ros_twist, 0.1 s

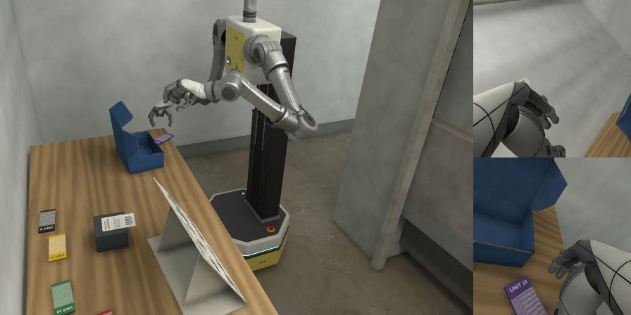R 462 -147 98, 1 0 -100, 90 -43 1, 70, tips 11 6 134, 25 93 135, 7 93 135, -11 43 71. L 543 398 441, 53 -37 -77, -63 44 -64, 34, tips 15 -26 134, 25 -76 136, 6 -76 135, -11 -76 131. Base. Camera 916 1728 1009, -38 -78 -50, -91 41 5

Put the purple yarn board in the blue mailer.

right_twist: {linear: {x: -0.012, y: -0.003, z: -0.040}, angular: {x: 0.01, y: 0.00, z: -0.59}}
right_gripper: {position: 0.068}
right_thumb: {thumb_x: 0.000, thumb_y: 0.000, thumb_z: 0.000}
right_index: {index_x: 0.000, index_y: 0.000, index_z: 0.000}
right_middle: {middle_x: 0.000, middle_y: 0.000, middle_z: 0.000}
right_ring: {ring_x: 0.000, ring_y: 0.000, ring_z: 0.000}
left_twist: {linear: {x: 0.000, y: 0.000, z: 0.000}, angular: {x: 0.00, y: 0.00, z: 0.00}}
left_gripper: {position: 0.034}
left_thumb: {thumb_x: 0.000, thumb_y: 0.000, thumb_z: 0.000}
left_index: {index_x: 0.000, index_y: 0.000, index_z: 0.000}
left_middle: {middle_x: 0.000, middle_y: 0.000, middle_z: 0.000}
left_ring: {ring_x: 0.000, ring_y: 0.000, ring_z: 0.000}
cmd_vel: {linear: {x: 0.000, y: 0.000}, angular: {z: 0.00}}
